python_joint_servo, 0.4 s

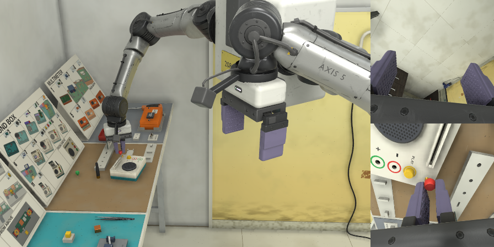R joints 47 76 -97 105 62 -48 -39, 315 -461 71, -1 0 -100, 98 -18 -1, 13. L joints 75 81 -48 119 102 -115 39, 367 441 531, 0 0 -100, 0 -100 0, 94. Torso joints 502. Base. Camera 737 947 847, -40 -81 -42, -89 46 -2
right.servo_j([0.824, 1.329, -1.694, 1.834, 1.082, -0.833, -0.684])
right.gripper.move(0.013)
left.servo_j([1.314, 1.420, -0.833, 2.070, 1.782, -2.011, 0.683])
left.gripper.move(0.094)
torso.move(0.502)
base.move(0.000, 0.000, 0.000)

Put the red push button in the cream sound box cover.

right.servo_j([0.762, 1.353, -1.656, 1.926, 1.007, -0.863, -0.028])
right.gripper.move(0.011)
left.servo_j([1.315, 1.419, -0.833, 2.069, 1.782, -2.013, 0.683])
